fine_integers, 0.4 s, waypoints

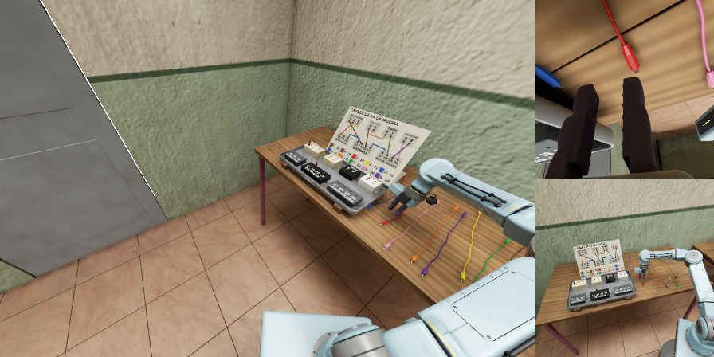R 508 -290 66, -8 25 -97, -96 -30 0, 20. Base. Camera 25 190 621, 76 5 -65, 6 -100 0
50847,-28966,6574,-23886,17602,3170,2026,0,0,0

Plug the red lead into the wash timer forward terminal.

49668,-27547,3543,-24702,16424,3402,1867,-3,-2,4
